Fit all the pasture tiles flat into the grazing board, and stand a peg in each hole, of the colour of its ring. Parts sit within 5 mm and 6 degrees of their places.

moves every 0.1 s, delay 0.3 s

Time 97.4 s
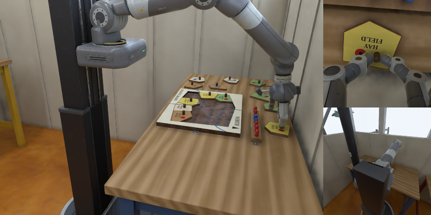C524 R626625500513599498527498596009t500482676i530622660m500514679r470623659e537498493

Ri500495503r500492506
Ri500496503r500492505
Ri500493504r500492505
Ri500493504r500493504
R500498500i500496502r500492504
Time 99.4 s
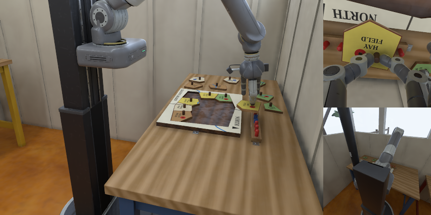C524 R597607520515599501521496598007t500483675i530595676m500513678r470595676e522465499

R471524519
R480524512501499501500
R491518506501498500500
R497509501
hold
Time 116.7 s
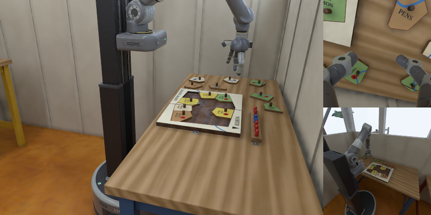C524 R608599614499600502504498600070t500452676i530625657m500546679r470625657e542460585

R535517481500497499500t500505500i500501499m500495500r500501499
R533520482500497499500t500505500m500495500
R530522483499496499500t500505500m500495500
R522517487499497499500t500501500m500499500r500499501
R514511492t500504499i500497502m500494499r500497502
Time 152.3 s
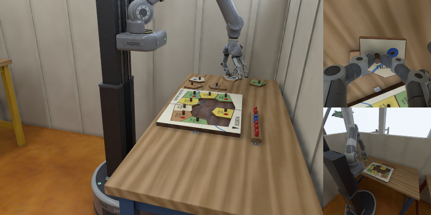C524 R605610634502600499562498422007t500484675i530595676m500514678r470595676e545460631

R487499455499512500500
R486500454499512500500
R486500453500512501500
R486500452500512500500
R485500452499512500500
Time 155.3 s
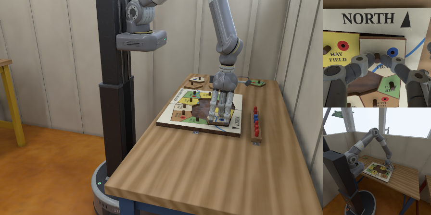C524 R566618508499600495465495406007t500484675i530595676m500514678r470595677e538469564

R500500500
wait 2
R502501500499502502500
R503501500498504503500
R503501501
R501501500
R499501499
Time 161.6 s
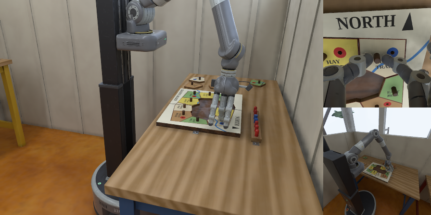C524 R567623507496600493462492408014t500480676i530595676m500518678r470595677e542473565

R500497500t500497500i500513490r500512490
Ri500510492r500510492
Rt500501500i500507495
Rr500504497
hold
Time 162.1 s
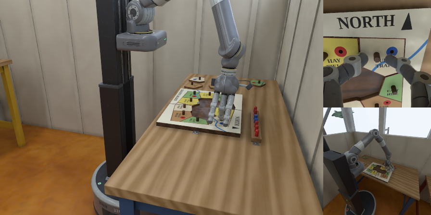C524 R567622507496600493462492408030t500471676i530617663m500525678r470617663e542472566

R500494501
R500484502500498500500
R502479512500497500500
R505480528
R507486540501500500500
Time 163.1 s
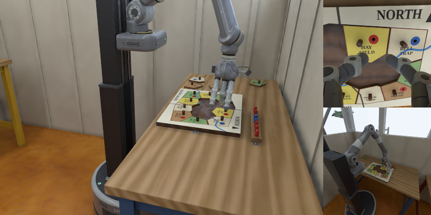C524 R570612526497600493464493407030t500472676i530624657m500526678r470625657e540462578

R509500545t500498500m500502500
R508500545501501500500t500498500
R507500544t500497500m500503500
R507500544501500500500t500498500m500502500
R506500545t500498500m500502500
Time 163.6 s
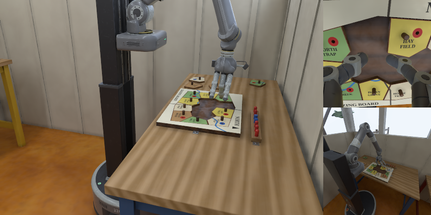C524 R575612552497600494464494407032t500471676i530625656m500527678r470625657e542457593

R505500546501500499500
R505499546t500498500m500502500
R507499544501500500500t500498500
R508500544501501500500t500497500m500502500
R508501545t500498500m500502500
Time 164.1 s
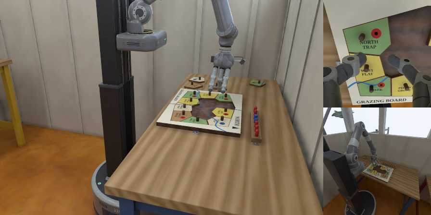C524 R578612577498600495463495407038t500468676i530625657m500530678r470625657e542454608

R506500545501500499500t500498500m500502500
R506499545t500498500
R506500544t500498500m500502500
R506501545501500500500t500498500
R506503545
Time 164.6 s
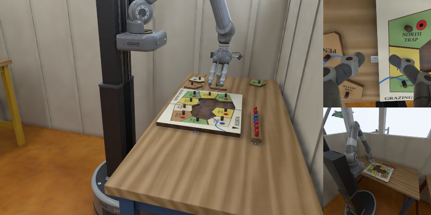C524 R582612602499600497462496407043t500466676i530625657m500532678r470625657e541454623

R506506543501500499500
R506508536
R504507526501500500500e502506510
R502505515
R501501505
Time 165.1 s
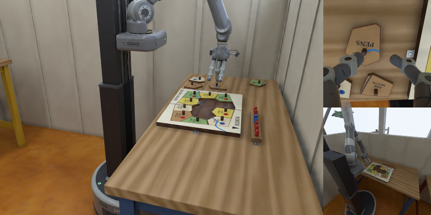C524 R586614627499600497462497408047t500464676i530625657m500534678r470625657e539456639

hold
hold
R500500500
R499502500
R498506500500500499500
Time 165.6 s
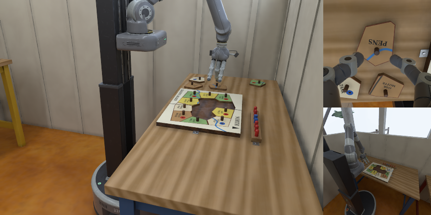C524 R586615632499600498462498408047t500463676i530625657m500534678r470625657e539458642

R498509500t500502500m500497499
R498511500t500505499i500496503m500491498r500498502
R498511501t500505500i500500501m500495500r500500499
R498509501t500505500
R498508500t500503500i500501499m500497500r500500499
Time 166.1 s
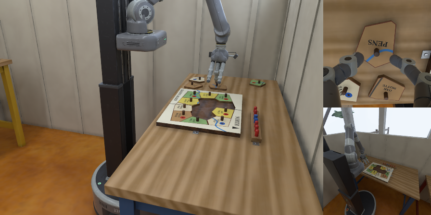C524 R586618633500600498462498407045t500464676i530625657m500533678r470625657e540459642

R499507500t500502500i500501499m500497500r500503497
R500506500t500504500m500495500
R501504500t500504500
R500503500t500504500
R500503500i500500501m500496499r500504496
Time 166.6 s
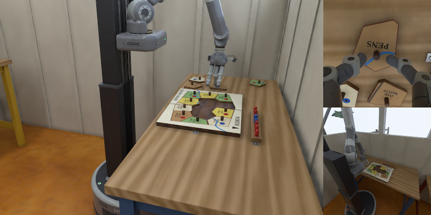C524 R585623633500600498462498407033t500469676i530624657m500526678r470620661e543463642

R500502500t500502500i500501500m500499500r500505496
R500501500500499500500t500502500i500499501m500495499r500504497
Rt500501500i500499500m500501500r500505496
Ri500501499
Ri500505496m500503501
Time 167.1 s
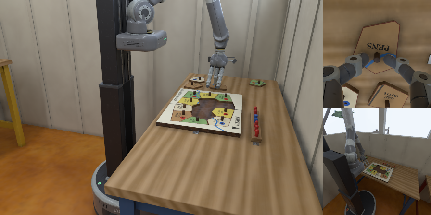C524 R585625633500600498462498407025t500474676i530625656m500522678r470621661e545464642

Rt500504500i500504496m500496500
Rm500496500
Rt500504500m500495500
Rt500504500m500496500
Rt500504500m500496500
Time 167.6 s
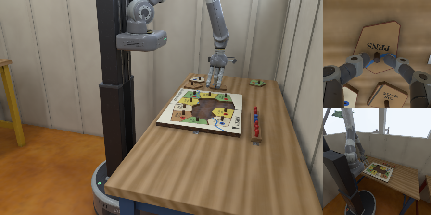C524 R585625633500600498463498407021t500476676i530624657m500521678r470623658e545464642

Rt500504500m500495500
Rt500504500m500496500
Rt500504500m500501500
Rt500503499i500499501m500494498r500501499
Rt500506497i500495505m500488495r500497502
Rt500509496i500493506m500481492r500493506
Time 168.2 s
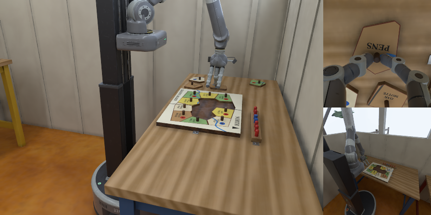C524 R585625633500600498463498407010t500482676i530625657m500515678r470623658e545464642

Ri500493506r500491507
Rt500510496i500492506r500493505
R500494500i500492506r500494504
R499483500i500492506r500493504
R498474496500498500500i500492505r500493505
R496469489500494500500i500492505r500492505
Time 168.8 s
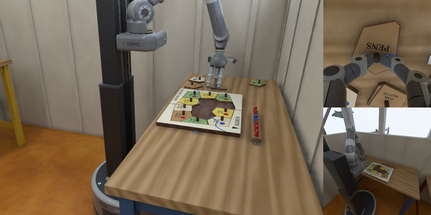C524 R585625633500600498463498407007t500483675i530617663m500513678r470613667e545464642

R495474482500489500500i500493504
R494486477500486500500i500492504r500500499
R494494476500484501500r500500499
R494497476499483501500i500494503r500498501
R492499478499482500500i500494502r500494503
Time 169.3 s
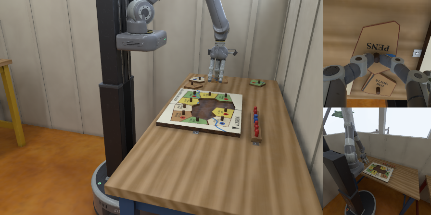C524 R584612628501600498472499404007t500483675i530605672m500513678r470602673e537454638

R491499479500483500500
R492499480500483500500
R493500480500483501500r500497501
R494500480500483501500
R494499479500483500500
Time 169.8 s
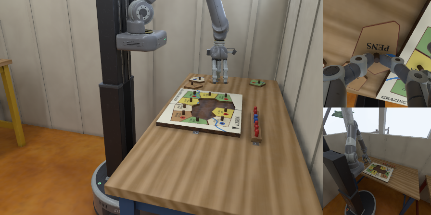C524 R580610616501600498504498400007t500483675i530595676m500513678r470598675e537451626

R494499479500484500500
R493499480500484500500
R494499481500483500500
R495500482500483500500
R495500481499483500500
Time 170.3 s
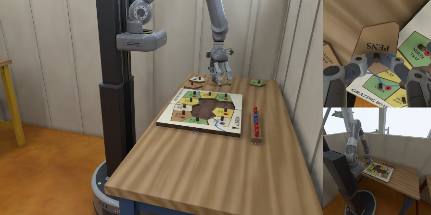C524 R577610605501600498537498407007t500483675i530594676m500513678r470595676e537449615

R494500482500483500500
R494500482500483500500
R494500482500483500500
R494500482500484500500
R495500483500484499500
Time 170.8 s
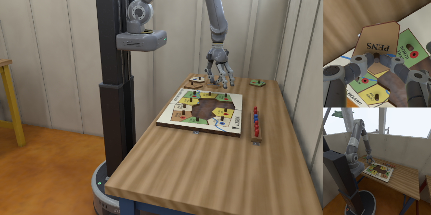C524 R575610595502600498566497425007t500483675i530594676m500513678r470595676e535448604

R495499482500483499500
R495499482500483500500
R495500482500483500500
R494501482500483500500
R494500482500483500500
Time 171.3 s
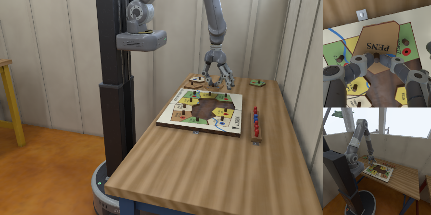C524 R572610586504600499587497451007t500483675i530594676m500513678r470595676e532448594

R495500482500483500500
R495500482500483500500
R495499482499483500500
R494499482500483500500
R493500482500484500500
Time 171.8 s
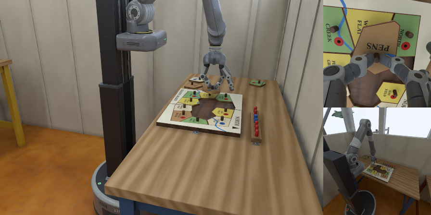C524 R569610576504600501598496483007t500483675i530594676m500513678r470595676e529448584

R493500482500483499500
R494500483500483499500
R494500483500483500500
R494500482500483500500
R494501481500484500500
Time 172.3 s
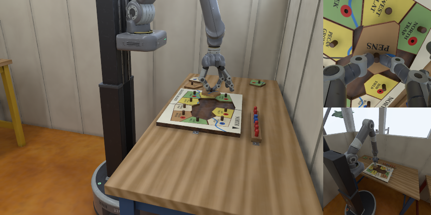C524 R565610567504600501599496516007t500483675i530594676m500513678r470595676e523449574

R495500480500484500500
R495500480500483500500
R495500481500483500500
R494500481500483500500
R494499480500483499500
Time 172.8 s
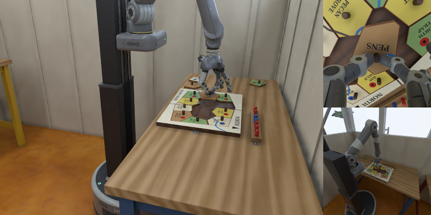C524 R561610557503600503588496547007t500483675i530594676m500513678r470595676e517450564

R493499480500483499500
R492500479500483500500
R493500479500483500500
R494500479500483500500
R493501478500484500500
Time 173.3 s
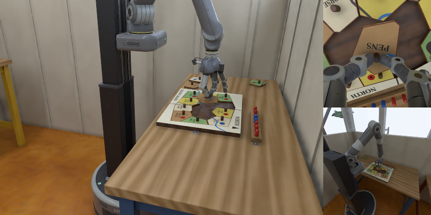C524 R558610546503600504567495574007t500483675i530594676m500513678r470595676e509453554

R493502477500484500500
R493506476500483500500
R492511476500483500500e487516480
R493515480500487500500
R496516488500493500500
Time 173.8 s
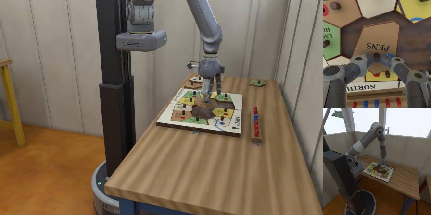C524 R553611534501600505539495592007t500483675i530594676m500513678r470595676e501457546

R498513495499497500500
hold
hold
hold
hold
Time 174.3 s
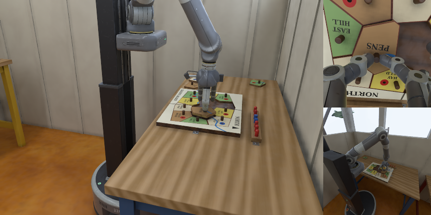C524 R550618525500600506519495598007t500483675i530594676m500513678r470595676e498465538

R501501500500499501500
hold
R500501500
R499501500501500500500
R500501500
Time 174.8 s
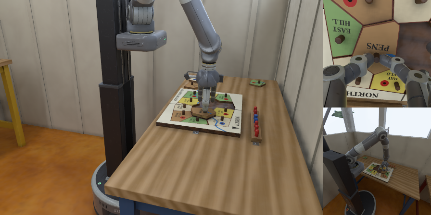C524 R550619525500600505519495598007t500483675i530594676m500513678r470595676e499465538

hold
hold
hold
hold
R500500500
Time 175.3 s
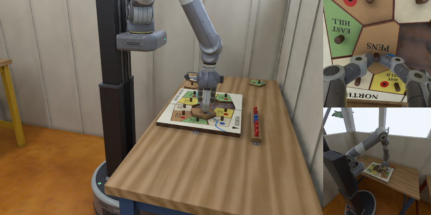C524 R550619525499600506518494598007t500483675i530594676m500513678r470595676e499466537

R500501500
R500502500
hold
R500501500
R500502500
R500502500
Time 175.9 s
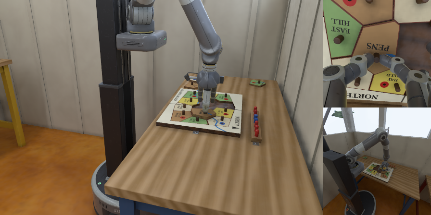C524 R550620525499600506518494598007t500483675i530594676m500513678r470595676e499466537

R500502499
R500502499
R500502500
R500502501
R500502501
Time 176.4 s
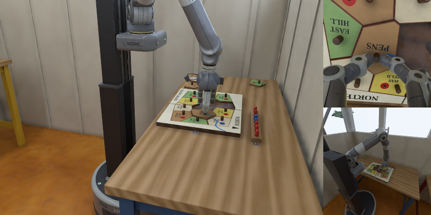C524 R550621525499600506518494598007t500483675i530594676m500513678r470595676e499467536

R500502500
R500502500
hold
R500501500
hold
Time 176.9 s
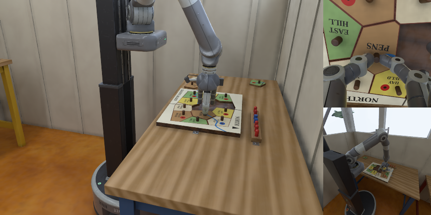C524 R550622525499600506518494598007t500483675i530594676m500513678r470595676e500468536

R500501500
hold
hold
R500501501
hold
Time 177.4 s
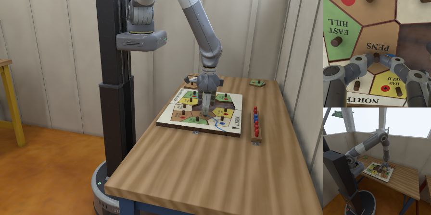C524 R550623525499600506518494598007t500483675i530594676m500513678r470595676e500469536

R500500500
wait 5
Rm500486494r500499500
R500500501t500504499m500493498
Rt500499500m500501500r500501500
Rt500498500m500502500r500501500
Rt500497500m500503500
hold
Ri500504498m500502500r500503498
Ri500509496m500502500r500508496
Rt500499500i500519490m500502500r500517491
R500499500t500496500i500517490m500505500r500520488
